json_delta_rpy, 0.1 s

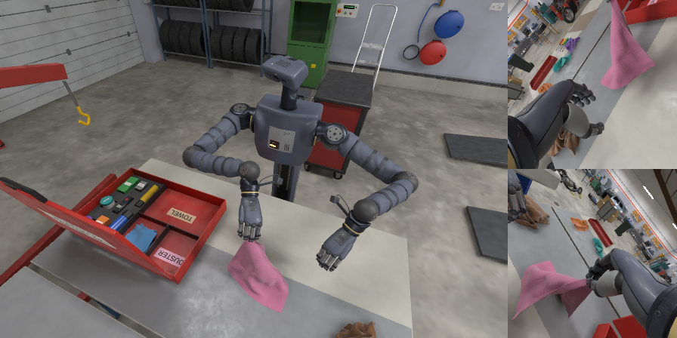R 594 60 266, 24 2 -97, 84 50 22, 0, tips 15 44 122, 21 54 124, 4 55 125, -12 51 121, -28 54 109. L 519 316 183, 1 0 -100, -87 50 -1, 50, tips 15 -15 125, 21 -79 126, 4 -79 126, -13 -80 122, -28 -82 110. Base. Camera 1011 228 982, -69 -28 -67, -38 92 1

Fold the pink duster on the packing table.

{"right": {"position": {"x": -1.3, "y": -9.0, "z": 9.8}, "rotation": {"roll": 0.6, "pitch": -0.1, "yaw": -1.7}}}
